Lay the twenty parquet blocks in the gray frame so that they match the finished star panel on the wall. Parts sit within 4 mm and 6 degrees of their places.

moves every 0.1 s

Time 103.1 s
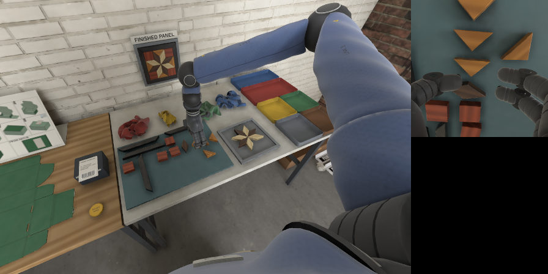C548 R481666394501600500543500410048t500464659i515535660m485535660e580538389

R442503482
R452508485
R464515487500501501500
R478512492
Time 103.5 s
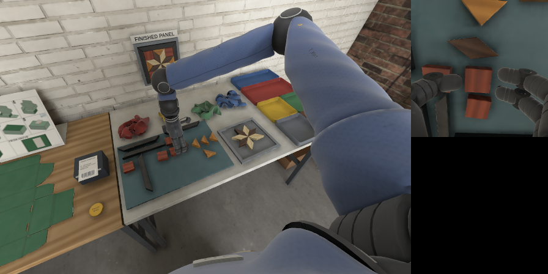C548 R461670387501600500542500409048t500464659i515535660m485535660e560543392

R490509494
R496505497
R499502498
hold
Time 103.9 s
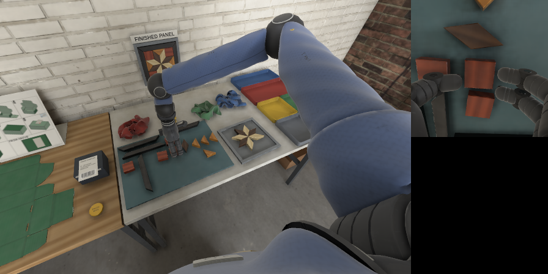C548 R458673386500600500542500409048t500464659i515535660m485535660e557545392

hold
hold
R500503499
R500508500
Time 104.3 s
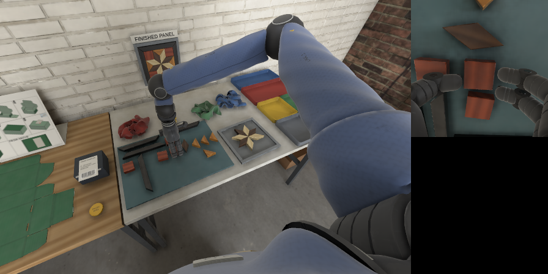C548 R458674386500600500542500409048t500464659i515535660m485535660e557546392

R500509499
R500507499
R499504499
R499501499
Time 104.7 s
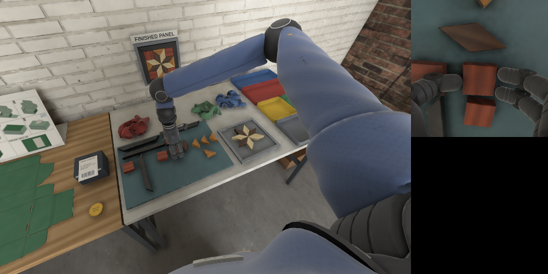C548 R458678386500600500542500409048t500464659i515535660m485535660e556548392

hold
hold
R499499499t500504500i500496500m500496500
Rt500505500i500495500m500495500
hold
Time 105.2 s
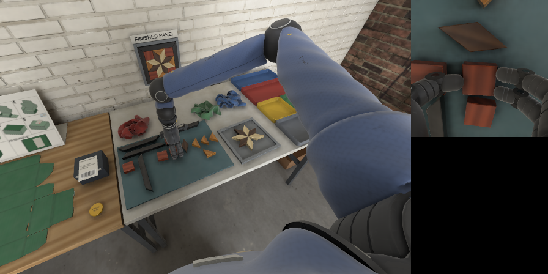C548 R458678386500600500542500409043t500466659i515532661m485532661e556548392

Rt500502500i500499500m500499500
Rt500505498i500497498m500497498
R500496499e500495500
R500491499e501492500
R499487498m500498500e502493500
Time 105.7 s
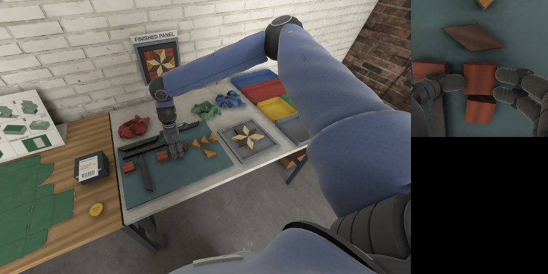C548 R458676386500600500542500409041t500468659i515531660m485531660e556547392

R499485498t500505499
R499486498i500497499m500497499
R500489499
Rt500506498i500495499m500495499
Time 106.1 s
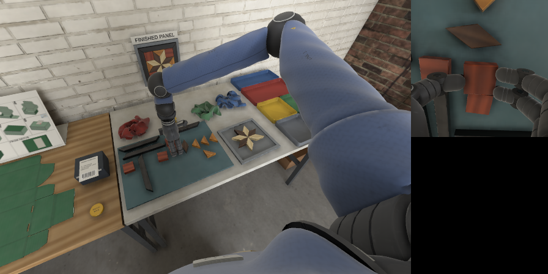C548 R458672386500600500542500409041t500468659i515532660m485531660e557544392

R500497499
hold
Rt500507497i500494498m500494498
R500498500
R504494502t500508496i500493497m500493497
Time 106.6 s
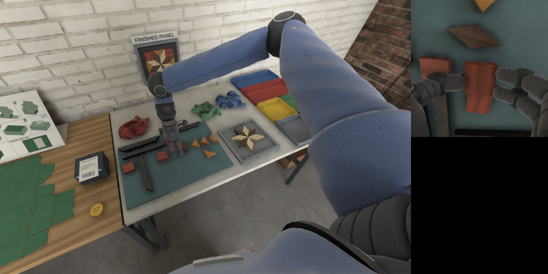C548 R458671386500600500542500409041t500468659i515531660m485531661e557544392

R512490505
R528487511500499500500t500510496i500492497m500492497
R544488517
R557493522e555493491
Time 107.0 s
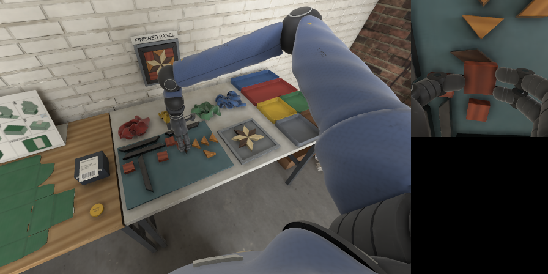C548 R470667391500600500543500410041t500468659i515531660m485531660e570541391

R563497524500499500500t500511495i500491497m500491497e559495488
R563497523e558498486
R562496523500499499500t500512494i500490496m500490496e556497484
R562498523500499499500e553498482
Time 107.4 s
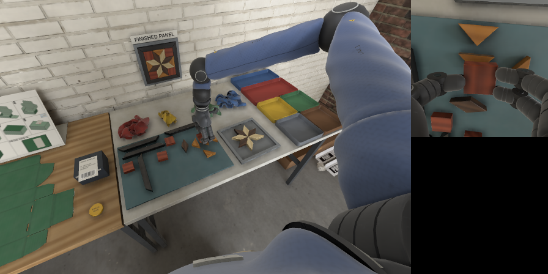C548 R497665402499600500544500410041t500468659i515531660m485531660e595537385

R563498525500499499500e552499480
R562500526t500514494i500489497m500489496e547501480
R558504524500499499500e539505482
R548508519t500515493i500488496m500488495e531507485
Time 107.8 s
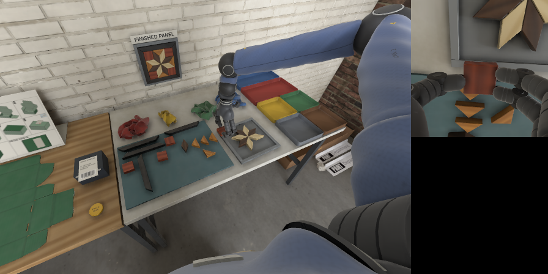C548 R524667414500600499546500411040t500468659i515531660m485531660e616538376

R536510513e521507489
R521510508
R509508503t500516492i500487495m500487495
R502505500
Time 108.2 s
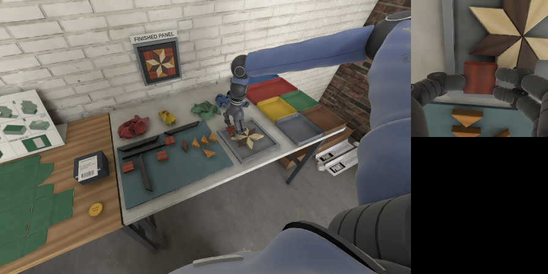C548 R535671418500600499546499411040t500468659i515531660m485531660e622540373

R500502499
hold
hold
hold
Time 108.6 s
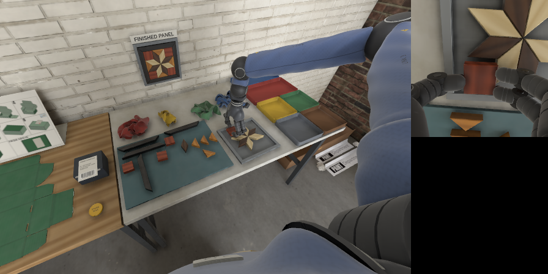C548 R535672418500600500546500411040t500468659i515531660m485531660e622540373

R500502499500499500500
R500506499
R500508498
R499508498
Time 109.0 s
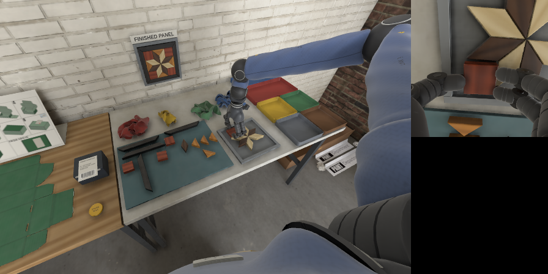C548 R535675418500600499547499412040t500468659i515531660m485531660e622542373

R500505499
R500502499
R500500498
R501499498
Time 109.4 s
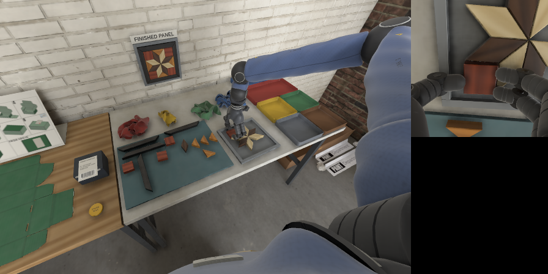C548 R536677418500600500547500412040t500468659i515531660m485531660e622543374

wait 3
Rt500509497i500493498m500493498
Rt500501500i500499500m500499500
Rt500498500i500502500m500502500
Rt500497500i500503500m500503500
Rt500496500i500504501m500504501
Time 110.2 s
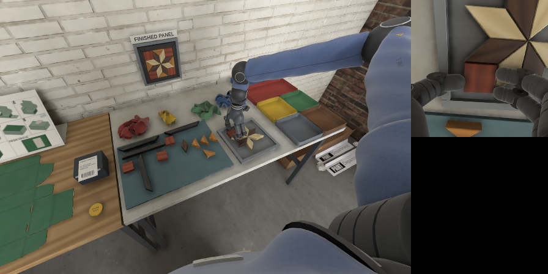C548 R536677418500600500547500412043t500467659i515533661m485533661e622543373

Rt500496500i500502500m500502500
Rt500498499
Rm500501499
hold
hold
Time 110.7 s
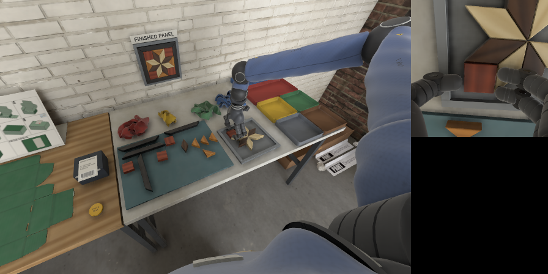C548 R536677418500600500547500412048t500464659i515534661m485535660e622543373

R499489499
R498479499501499500500
R494473497501496500500
R488474494500492500500t500504500i500496499m500495500e494486502
